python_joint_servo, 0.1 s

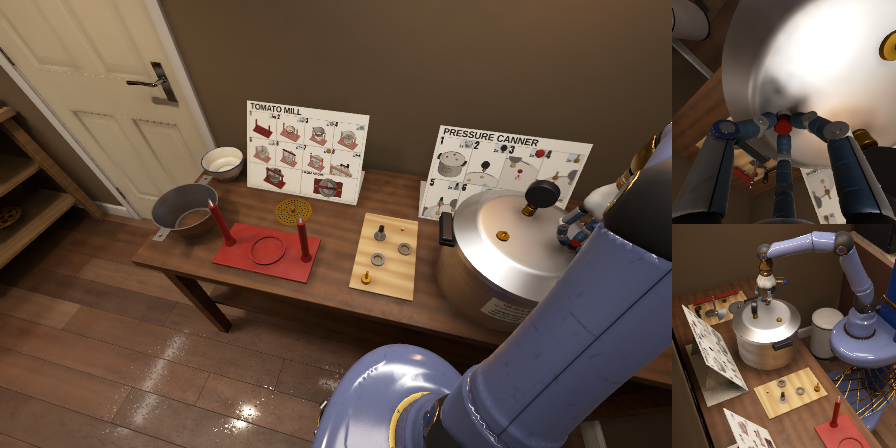R joints 19 20 -17 90 6 71 -58, 454 -248 260, 0 -1 -100, 93 36 0, 19, tips 0 -18 147, 14 8 147, -15 9 147. Torso joints 476. Base. Camera 14 168 734, 62 14 -78, 22 -98 0
arm.servo_j([0.326, 0.348, -0.305, 1.565, 0.106, 1.238, -1.016])
arm.gripper.move(0.019)
arm.move_thumb(0.000, -0.018, 0.147)
arm.move_index(0.014, 0.008, 0.147)
arm.move_middle(-0.015, 0.009, 0.147)
torso.move(0.476)
base.move(0.000, 0.000, 0.000)

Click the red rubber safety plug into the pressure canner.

arm.gripper.move(0.001)
arm.move_thumb(0.000, -0.002, 0.138)
arm.move_index(-0.005, -0.003, 0.135)
arm.move_middle(0.003, -0.001, 0.135)
